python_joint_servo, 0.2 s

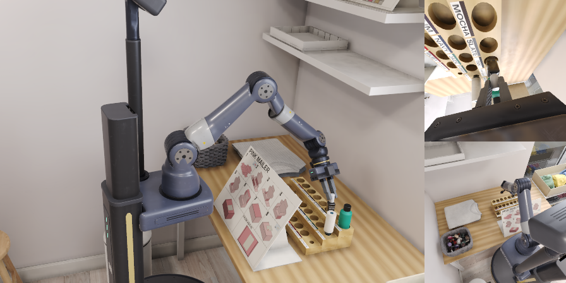R joints 13 56 72 -49 52 106, 584 -258 150, 2 -62 -78, 100 3 0, 17. Torso joints 534. Base. Camera -482 -1271 1034, 42 80 -44, 89 -45 4
arm.servo_j([0.227, 0.981, 1.254, -0.857, 0.915, 1.857])
arm.gripper.move(0.017)
torso.move(0.534)
base.move(0.000, 0.000, 0.000)

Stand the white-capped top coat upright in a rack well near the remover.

arm.servo_j([0.222, 0.981, 1.254, -0.857, 0.918, 1.860])
arm.gripper.move(0.014)
